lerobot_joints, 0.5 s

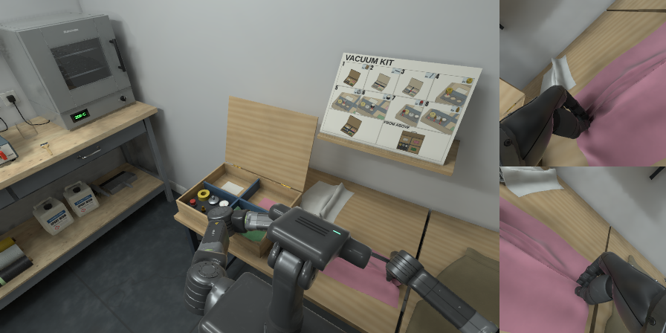R joints 83 45 -79 116 45 -81 70, 520 -149 20, 0 0 -100, 100 2 0, 0, tips 14 35 125, 18 50 125, 4 49 126, -13 47 122, -28 49 110. L joints 74 36 -68 116 39 -91 68, 512 103 20, 0 0 -100, -100 3 0, 0, tips 14 -36 124, 17 -49 125, 5 -49 126, -12 -47 122, -27 -49 109. Torso joints 188. Base. Camera -151 -108 903, 63 49 -60, 58 -81 -6
{"right_j1.pos": 82.8, "right_j2.pos": 45.3, "right_j3.pos": -78.7, "right_j4.pos": 116.4, "right_j5.pos": 45.2, "right_j6.pos": -81.0, "right_j7.pos": 69.8, "right_grip.pos": 0, "right_thumb_x.pos": 14.0, "right_thumb_y.pos": 35.2, "right_thumb_z.pos": 125.0, "right_index_x.pos": 18.4, "right_index_y.pos": 50.3, "right_index_z.pos": 125.3, "right_middle_x.pos": 4.0, "right_middle_y.pos": 49.1, "right_middle_z.pos": 125.5, "right_ring_x.pos": -12.7, "right_ring_y.pos": 47.4, "right_ring_z.pos": 121.8, "right_little_x.pos": -27.8, "right_little_y.pos": 48.8, "right_little_z.pos": 109.6, "left_j1.pos": 73.7, "left_j2.pos": 35.9, "left_j3.pos": -68.4, "left_j4.pos": 116.1, "left_j5.pos": 38.7, "left_j6.pos": -91.2, "left_j7.pos": 68.0, "left_grip.pos": 0, "left_thumb_x.pos": 13.6, "left_thumb_y.pos": -36.0, "left_thumb_z.pos": 124.5, "left_index_x.pos": 17.1, "left_index_y.pos": -49.2, "left_index_z.pos": 124.9, "left_middle_x.pos": 4.7, "left_middle_y.pos": -49.4, "left_middle_z.pos": 125.6, "left_ring_x.pos": -12.3, "left_ring_y.pos": -47.0, "left_ring_z.pos": 121.5, "left_little_x.pos": -27.2, "left_little_y.pos": -48.8, "left_little_z.pos": 108.7, "t1.pos": 187.8, "forward.pos": 0.0, "left.pos": 0.0, "turn_left.pos": 0.0}

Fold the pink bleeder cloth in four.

{"right_j1.pos": 84.5, "right_j2.pos": 45.0, "right_j3.pos": -77.4, "right_j4.pos": 115.8, "right_j5.pos": 47.4, "right_j6.pos": -82.2, "right_j7.pos": 68.5, "right_grip.pos": 0, "right_thumb_x.pos": 17.8, "right_thumb_y.pos": 62.1, "right_thumb_z.pos": 114.3, "right_index_x.pos": 19.6, "right_index_y.pos": 34.5, "right_index_z.pos": 118.4, "right_middle_x.pos": 4.7, "right_middle_y.pos": 42.4, "right_middle_z.pos": 122.2, "right_ring_x.pos": -12.7, "right_ring_y.pos": 48.0, "right_ring_z.pos": 121.8, "right_little_x.pos": -27.8, "right_little_y.pos": 49.1, "right_little_z.pos": 109.5, "left_j1.pos": 75.4, "left_j2.pos": 35.3, "left_j3.pos": -67.2, "left_j4.pos": 115.1, "left_j5.pos": 40.6, "left_j6.pos": -92.2, "left_j7.pos": 66.8, "left_grip.pos": 0, "left_thumb_x.pos": 17.7, "left_thumb_y.pos": -60.0, "left_thumb_z.pos": 115.2, "left_index_x.pos": 19.7, "left_index_y.pos": -34.9, "left_index_z.pos": 118.8, "left_middle_x.pos": 4.9, "left_middle_y.pos": -42.6, "left_middle_z.pos": 122.0, "left_ring_x.pos": -12.3, "left_ring_y.pos": -46.9, "left_ring_z.pos": 121.5, "left_little_x.pos": -27.1, "left_little_y.pos": -48.9, "left_little_z.pos": 108.7, "t1.pos": 187.9, "forward.pos": -0.1, "left.pos": 0.1, "turn_left.pos": 0.0}
